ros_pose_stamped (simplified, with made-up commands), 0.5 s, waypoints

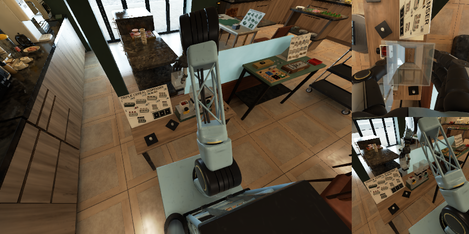R 809 -97 356, -2 25 -97, 99 11 1, 90, tips 0 -59 176, 30 54 178, 0 54 178, -30 54 178. Base. Camera 11 181 938, 57 -18 -80, -30 -96 0
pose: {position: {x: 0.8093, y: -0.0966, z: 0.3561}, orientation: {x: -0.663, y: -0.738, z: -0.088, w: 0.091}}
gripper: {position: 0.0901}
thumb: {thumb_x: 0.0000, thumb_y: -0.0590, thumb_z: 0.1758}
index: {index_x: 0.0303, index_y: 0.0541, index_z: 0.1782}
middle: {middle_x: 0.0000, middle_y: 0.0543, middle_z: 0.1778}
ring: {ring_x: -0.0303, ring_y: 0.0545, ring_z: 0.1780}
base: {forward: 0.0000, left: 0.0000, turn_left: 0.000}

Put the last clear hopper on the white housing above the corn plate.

pose: {position: {x: 0.7453, y: -0.1068, z: 0.4562}, orientation: {x: -0.659, y: -0.741, z: -0.087, w: 0.092}}
gripper: {position: 0.0751}
thumb: {thumb_x: 0.0000, thumb_y: -0.0318, thumb_z: 0.1729}
index: {index_x: 0.0303, index_y: 0.0392, index_z: 0.1772}
middle: {middle_x: 0.0000, middle_y: 0.0394, middle_z: 0.1769}
ring: {ring_x: -0.0303, ring_y: 0.0385, ring_z: 0.1770}
